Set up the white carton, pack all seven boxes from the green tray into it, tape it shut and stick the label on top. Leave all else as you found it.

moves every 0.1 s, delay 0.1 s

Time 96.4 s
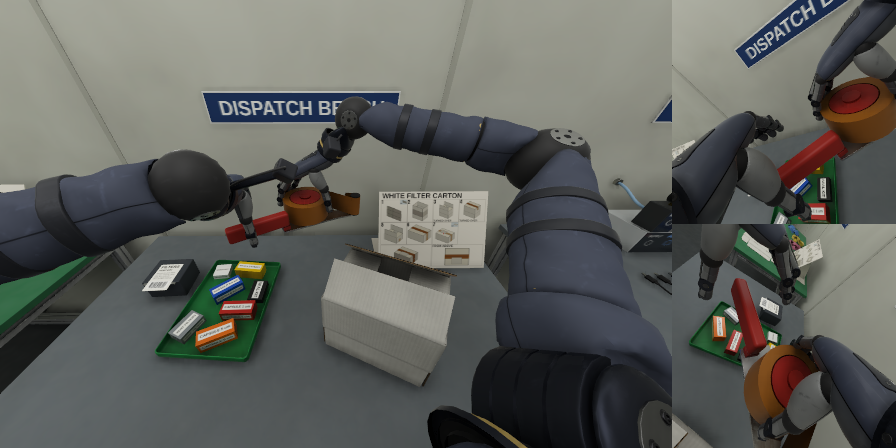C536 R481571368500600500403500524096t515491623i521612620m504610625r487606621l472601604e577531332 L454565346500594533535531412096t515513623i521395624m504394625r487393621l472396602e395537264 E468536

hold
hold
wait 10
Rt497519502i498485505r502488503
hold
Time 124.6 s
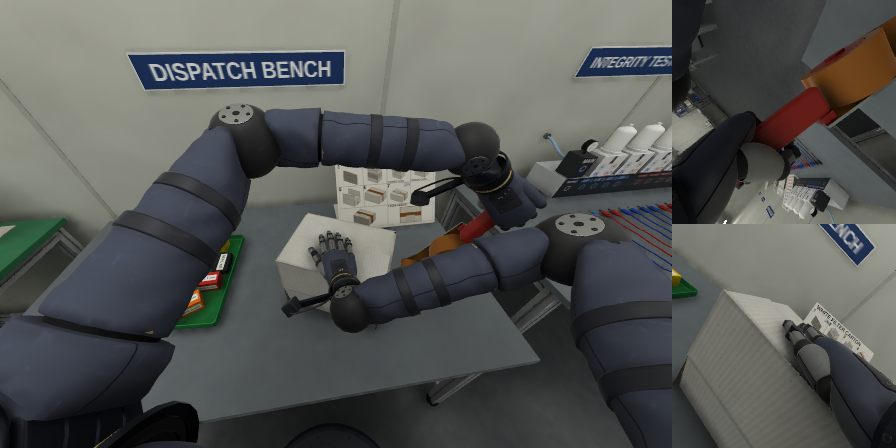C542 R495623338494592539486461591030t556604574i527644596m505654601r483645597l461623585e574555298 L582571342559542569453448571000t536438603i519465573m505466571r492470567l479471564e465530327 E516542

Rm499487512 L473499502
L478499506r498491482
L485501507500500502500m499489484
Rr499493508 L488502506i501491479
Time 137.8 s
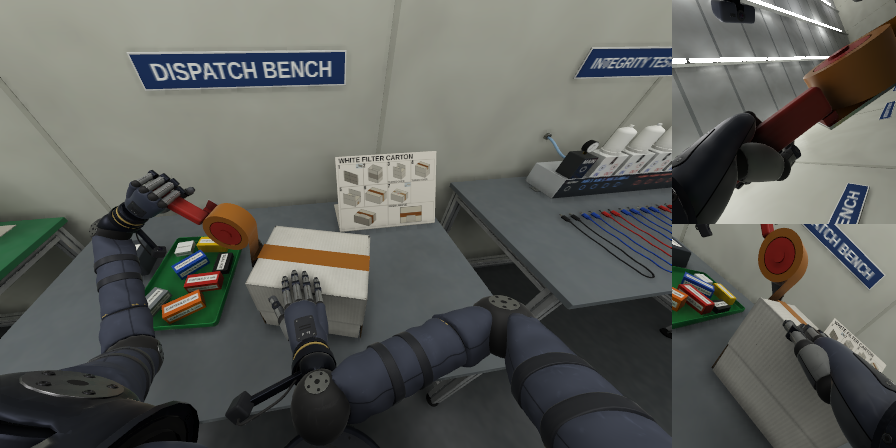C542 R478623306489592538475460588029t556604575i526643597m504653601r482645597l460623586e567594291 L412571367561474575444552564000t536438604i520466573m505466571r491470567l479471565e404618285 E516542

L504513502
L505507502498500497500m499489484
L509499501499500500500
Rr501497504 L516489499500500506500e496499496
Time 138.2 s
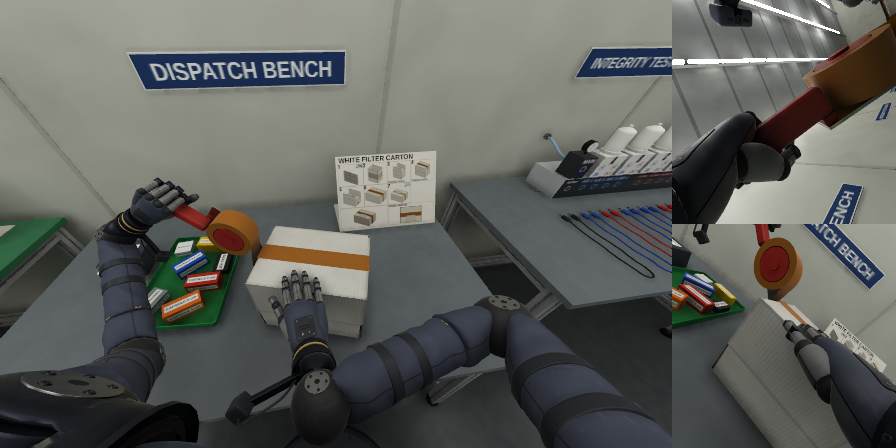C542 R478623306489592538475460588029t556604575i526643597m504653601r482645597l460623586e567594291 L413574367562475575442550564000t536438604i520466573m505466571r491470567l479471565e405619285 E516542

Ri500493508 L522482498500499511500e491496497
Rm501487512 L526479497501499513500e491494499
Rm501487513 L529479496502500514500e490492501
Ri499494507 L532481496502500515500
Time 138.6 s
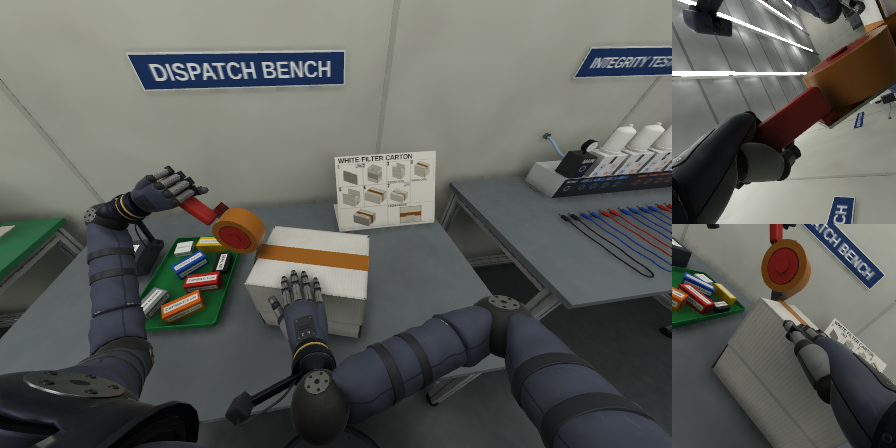C542 R478623306489592538475460588029t556604575i527644597m505653601r483645597l460623586e567594291 L424566365566487574432534566000t536438604i520465573m505466571r491470567l479471565e399616284 E516542

Ri499494506 L528485496501500513500
Ri499493507m501487513 L515492498
L498498501
L481499504
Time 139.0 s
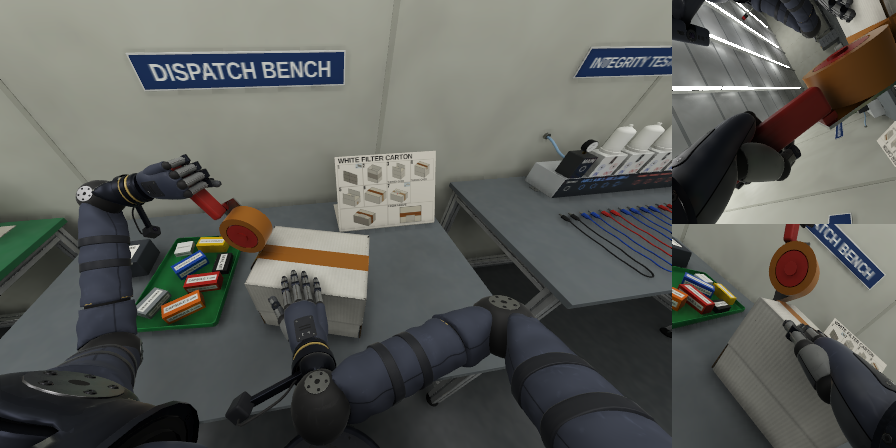C542 R478623306489592538475460588030t556604575i527644597m505654601r483645597l460623586e567594291 L431563364567495574429523566000t536438604i520465573m505466571r491470567l479471565e397613285 E516542

Ri499492507m501487513 L469496506
L464491507499500496500i501490481e487484506
L469489506498500496500
L484493503498500497500m499489485
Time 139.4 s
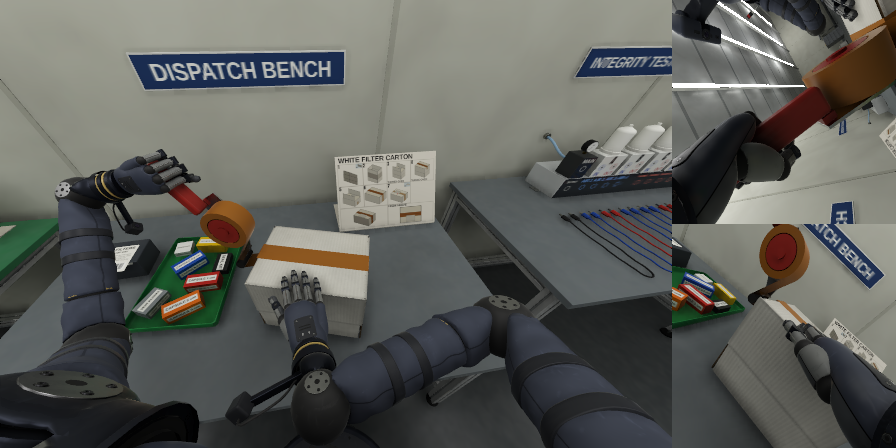C542 R478623306489592538475460588029t556604575i527643596m505654601r483645597l460623586e567594291 L417559366567493574430526566000t536438604i520465573m505466571r491470567l479471565e392607288 E516542

Ri499494507r500497503
Rm501487513 Lr499490482
Ri499493508r500496504
Rm500486514
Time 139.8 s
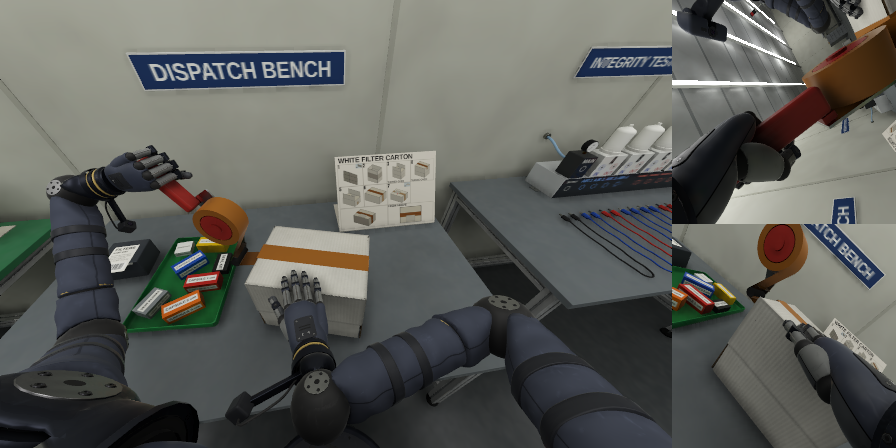C542 R478623306489592538475460588030t556604575i527644596m505654601r482645597l460623586e566594291 L416559366567492574430527566000t536438604i520465573m506466571r492470567l479471565e392607288 E516542

L499501501
Ri499492508 L495509502499500494500r498491482
Rm501487513 L491518503498500487500
Rm501487512 L489523503497500484500
Rm501488512 L488523503496501483500
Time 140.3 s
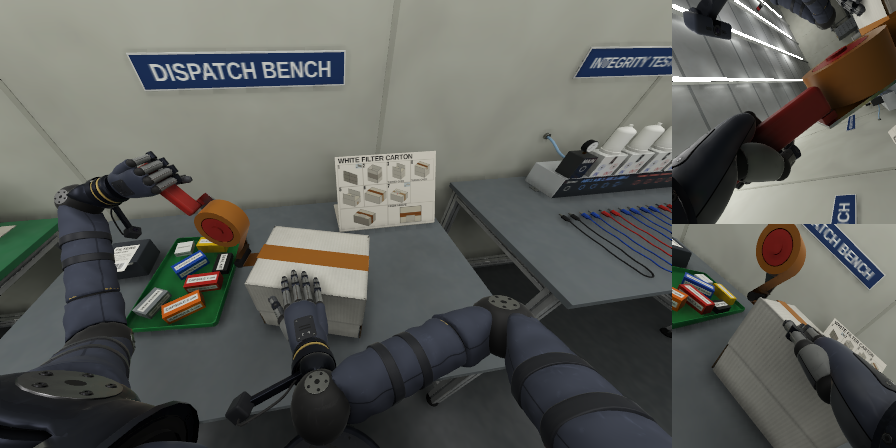C542 R478623306489592538475460588029t556604575i527643597m504654602r482645597l460623586e567593291 L413564367565485574434536566000t536438604i520465573m506466571r491470567l479471565e397612287 E516542

Rm501487512 L488523503496501483500l497489481
Rm501486513 L489523503497500484500r498491482
L498516501497500488500
L509508500498500494500r497491482
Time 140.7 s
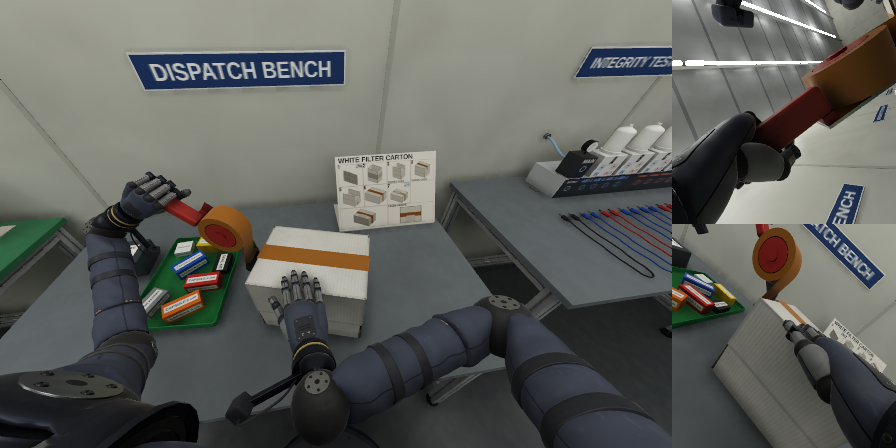C542 R478623306489592538475460588029t556604575i527643597m504654602r482645597l460623586e567593291 L408574368561473574445553564000t536438604i520465573m506466571r491470567l479471564e404618286 E516542

L513503499499500497500l498489481e507508493
Ri500493507 L513501499
L511499500499500498500t498497499
L510498500498500499500
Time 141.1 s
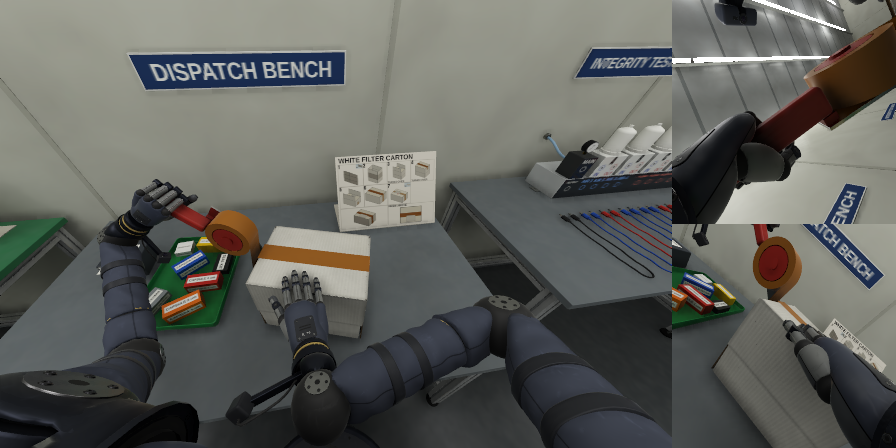C542 R478623306489592538475460588029t556604575i526643597m503653602r481644598l460623586e567594291 L412575367561472574445553565000t536439604i520466573m506466571r491470567l479471565e405620285 E516542

L515492500499500503500
Ri500494507 L521484499500500508500
Rm502487512r501497504 L527480497501500511500
Ri501494507 L531479496501500513500r498490482
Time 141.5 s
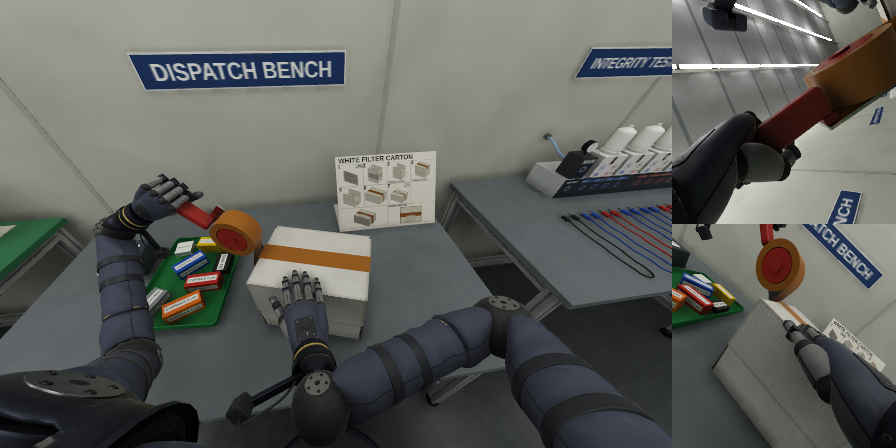C542 R478623306489592539475460588029t556604575i526643597m504653602r482645598l460623586e567594291 L419570366564480574439544566000t536439604i520466573m506466571r491470567l479471565e403618284 E516542

Ri501495506r501497504 L533480496501500514500e489493500
Rr501497503 L534483495501500514500
Rr501498502 L524490497500500508500i501489482l499489481
Rm502486513 L509497500
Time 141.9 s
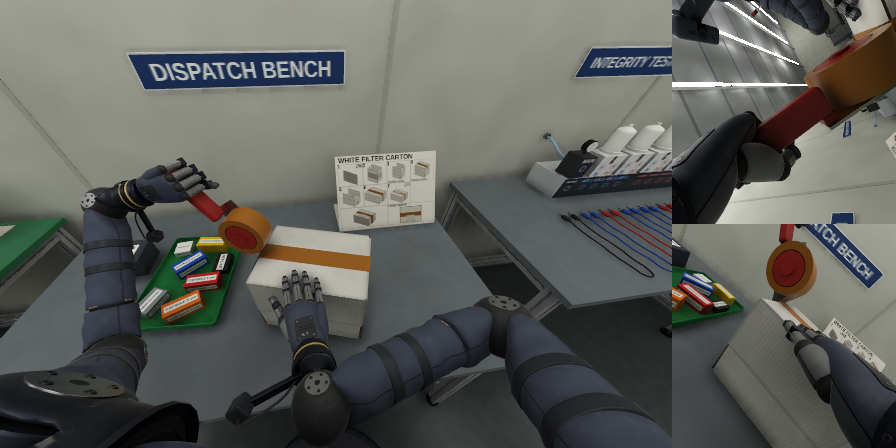C542 R478623306489592538475460588030t556604575i527644597m504654602r482645597l460623586e567594291 L433562363568494573430524567000t536439604i520466573m506466571r491470567l479471565e397613285 E516542

Ri501493507r501497504 L488500504
Ri501494506 L469500507498500494500l498489481
Rr501497503 L460495508498499493500
Ri500495505 L461490507498500494500
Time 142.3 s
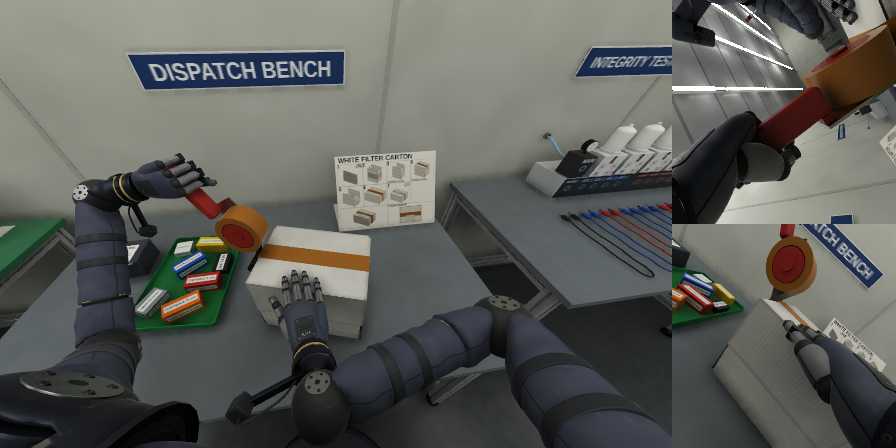C542 R478623306489592538475460588029t556604575i527644597m505654601r483645597l460623586e566594291 L425562365568493573430526567000t536439604i520465573m506466571r491470567l479471565e395611287 E516542

Ri500494505r501498502 L475491505499500496500e491488504
Ri500494506r501496504 L491496503r498490482
hold
Ri500493507m502486514
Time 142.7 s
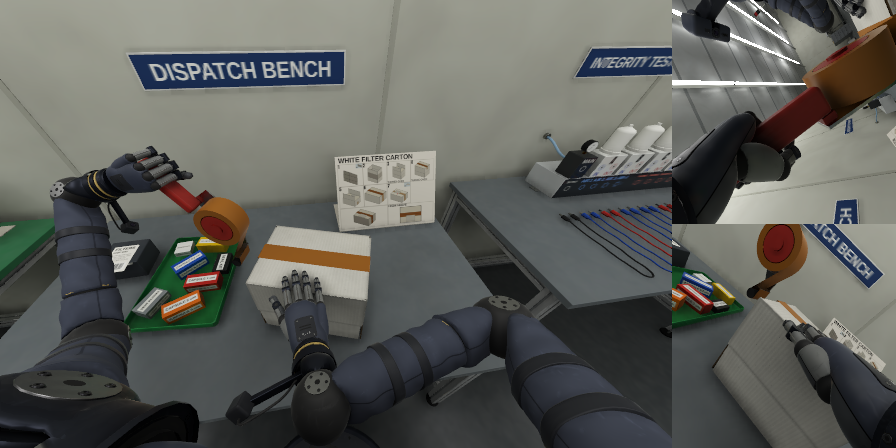C542 R478623306489592538475460588029t556604575i527643596m505654601r483645597l460623586e567594291 L416559366567490573431529567000t536439604i520465573m506466571r491470567l479471565e393607289 E516542

R500509500 L499500501
R501496501e502502499 L491496502498500494500
R503480504e502495502 L480492505497500488500
R509472510i499495505m501487511r500500501e509487505 L474490506497500486500
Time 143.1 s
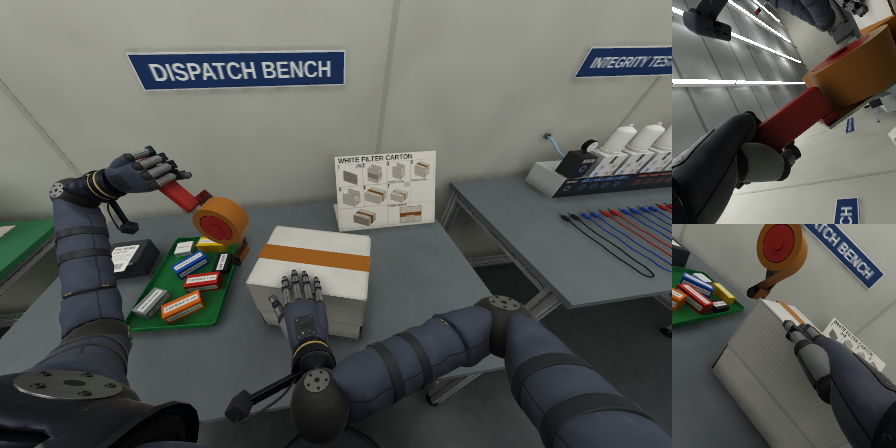C542 R478620306490593536475462589024t556604575i527638601m506648608r483642600l460623586e567593291 L413558367567487573433533567000t536439604i520465573m506466571r491470567l479471565e393607289 E516542

R517470514i500504497m500492506r499503497e518482505 L474489504497500485500
R523471517i500507494m499507494e524481503 L475489503497499485500
R524472518i500506494m498511490e526482501 L477489504497499486500
R516482512m498510491 L484493503498500490500
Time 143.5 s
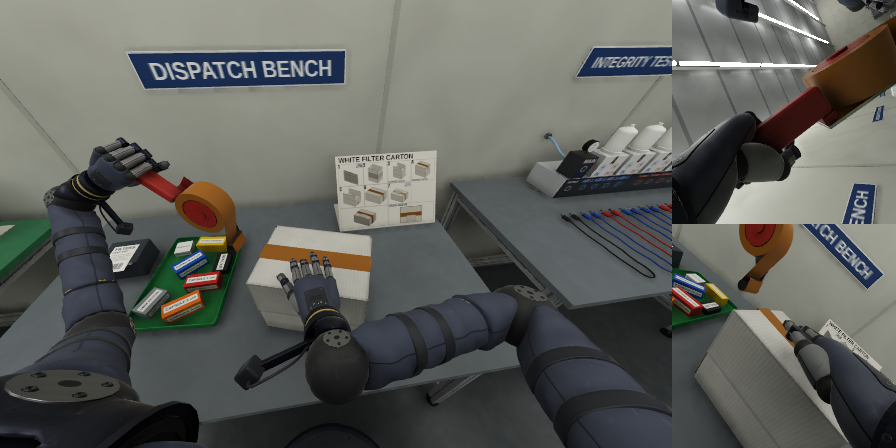C542 R486607312491594533474466590024t556604575i527642599m506643612r483644598l460623586e576585292 L401553369563476574442549565000t536439604i520465573m506466571r491470567l479471565e394605292 E516542

R505493504m499508492
hold
R500500499
hold
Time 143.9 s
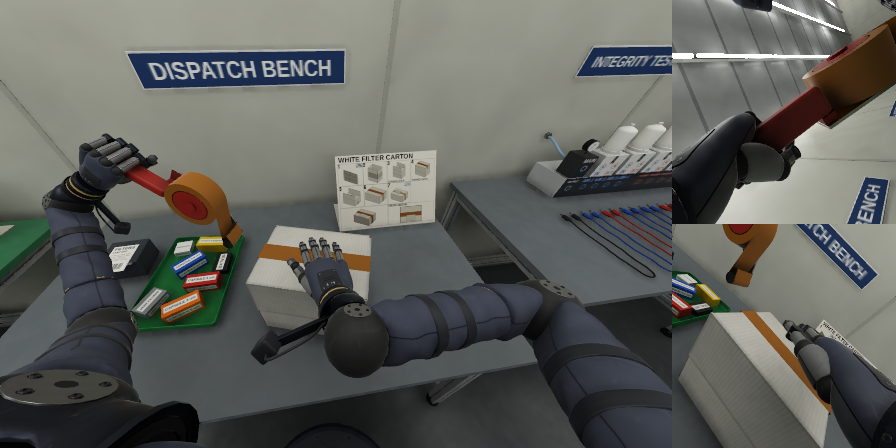C542 R489604314491594533474466590029t555604575i527643597m504653602r483644598l460623586e578584292 L398552369562473574445553565000t536439604i520465573m506466571r491470567l479471565e394605293 E516542

hold
R501501500
R501501500 L501498499
L502498498
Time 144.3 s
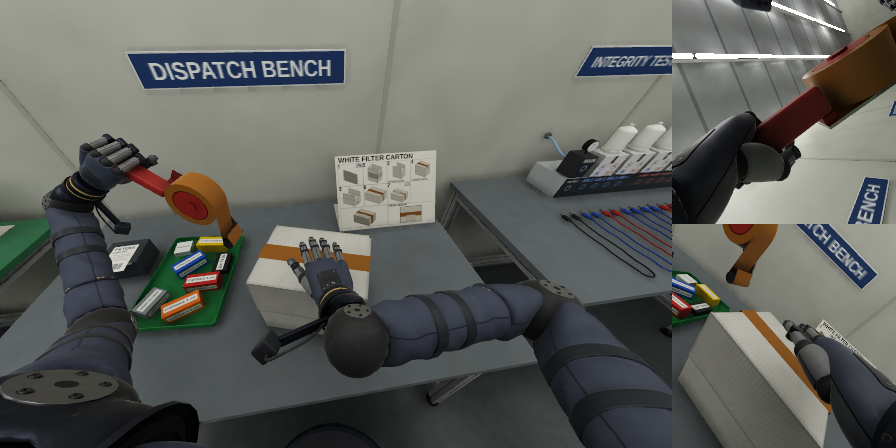C542 R489604315491594533474466590029t555604575i527643597m504654602r483644598l460623586e578584292 L398552369561473574445552565000t536439604i520465573m506466571r491470567l479471565e394605292 E516542

R501500499
hold
Ll497489481
Rt501500500
Rt518487505i499497502m500498501 Li500489482
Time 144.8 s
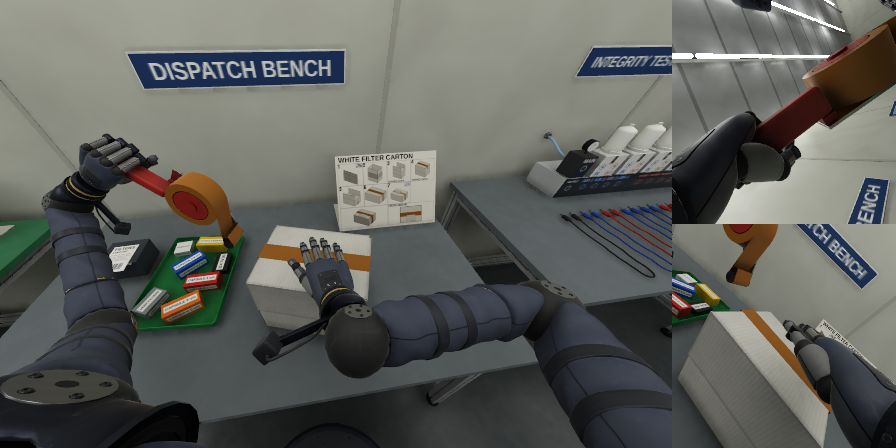C542 R489605314491594533474466590030t556604575i527643597m504654602r483644598l460623586e578584292 L399551369561473574445552565000t536439604i520465573m506466571r491470567l479471564e394605292 E516542

Rt530457520i497493506m500495503r501498502l501501499 Ll498489481
Rt517424535i495490508m500485506r503494504l504501499
Rt478402535i496490507m500481504r504489506l507502499 Lt499497498
Rt437405514m500488501r504492503l507501499
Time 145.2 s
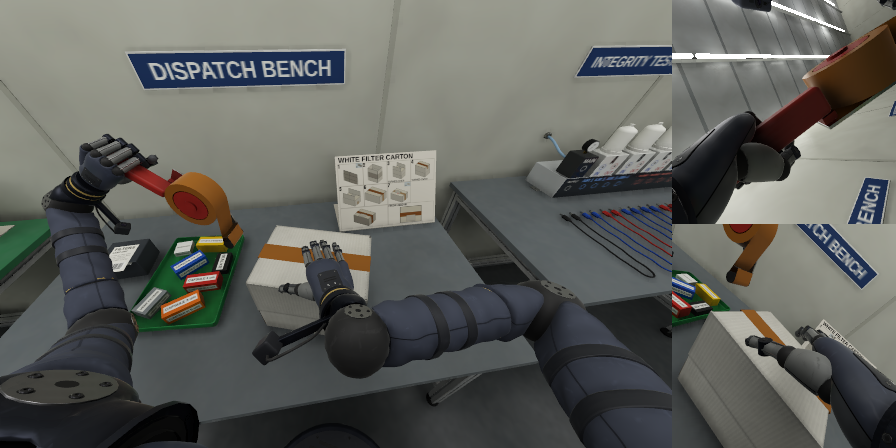C542 R489605314491594533474466590091t576529611i522633605m504637609r485637603l464624584e578584292 L399551369561473574445552565000t536438604i519465573m506466571r491470567l479471565e394605292 E516542

Rt443438498r502497500l505501499
Rt466470490m500497499r501497500
Rt487488492m500497500r500497501 Li501490482
Rt494495494
